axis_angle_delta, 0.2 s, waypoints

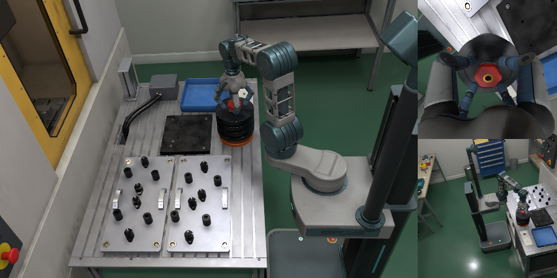R 380 -331 175, 0 0 -100, 19 -98 0, 70, tips 0 -44 157, 44 0 157, 0 45 157, -45 0 157. Base. Camera 304 899 1203, 11 -70 -70, -99 -7 -9

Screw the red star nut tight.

position: 0.0 -0.1 0.0; rotation: 0.00 0.00 1.00 45.5; gripper: 7.0; thumb: 0.0 0.0 0.0; index: 0.0 0.0 0.0; middle: 0.0 0.0 0.0; ring: -0.1 0.0 0.1
base: 0.0 0.0 0.0
